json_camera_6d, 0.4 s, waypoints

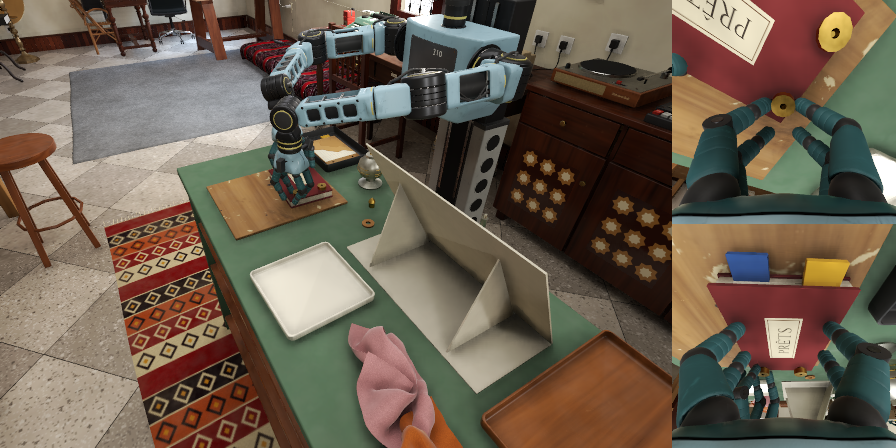R -120 -165 1118, 19 94 30, 88 -30 38, 80, tips 19 -48 131, 19 48 131, -19 48 132, -19 -48 131. L -112 -78 1018, 0 78 62, 86 32 -40, 21, tips 19 18 131, 19 -20 131, -19 -18 131, -19 18 131. Base. Camera 621, 0 -78 -62
{"right": {"position": [-0.120, -0.165, 1.118], "rotation": [-0.444, -0.189, 0.876, 0.876, -0.298, 0.380], "gripper": 0.080, "thumb": [0.019, -0.048, 0.131], "index": [0.019, 0.048, 0.131], "middle": [-0.019, 0.048, 0.132], "ring": [-0.019, -0.048, 0.131]}, "left": {"position": [-0.112, -0.078, 1.018], "rotation": [0.517, -0.530, 0.672, 0.856, 0.324, -0.403], "gripper": 0.021, "thumb": [0.019, 0.018, 0.131], "index": [0.019, -0.020, 0.131], "middle": [-0.019, -0.018, 0.131], "ring": [-0.019, 0.018, 0.131]}, "base": [0.000, 0.000, 0.000]}

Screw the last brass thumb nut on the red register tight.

{"right": {"position": [-0.120, -0.157, 1.124], "rotation": [-0.443, -0.183, 0.878, 0.875, -0.302, 0.378], "gripper": 0.066, "thumb": [0.020, -0.044, 0.131], "index": [0.019, 0.040, 0.132], "middle": [-0.019, 0.049, 0.132], "ring": [-0.019, -0.048, 0.131]}, "left": {"position": [-0.112, -0.076, 1.017], "rotation": [0.456, -0.553, 0.697, 0.890, 0.286, -0.356], "gripper": 0.003, "thumb": [0.019, -0.001, 0.123], "index": [0.019, 0.008, 0.118], "middle": [-0.019, 0.009, 0.118], "ring": [-0.019, -0.008, 0.118]}, "base": [0.000, 0.000, 0.000]}
